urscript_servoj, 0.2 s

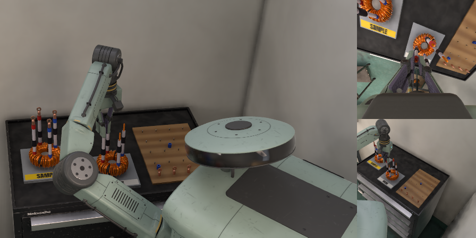R joints -34 119 63 89 -122 -113 -48, 642 -145 174, 0 0 -100, -36 -93 0, 9. Torso joints 619. Base. Camera -288 1022 1244, 41 -72 -56, -83 -56 10
servoj([-0.5960, 2.0826, 1.1071, 1.5568, -2.1261, -1.9769, -0.8369])
rq_move(237)
set_torso([0.619])
set_base([0.000, 0.000, 0.0000])

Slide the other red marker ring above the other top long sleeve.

servoj([-0.6001, 2.0707, 1.1108, 1.5797, -2.1206, -1.9646, -0.8468])
rq_move(204)
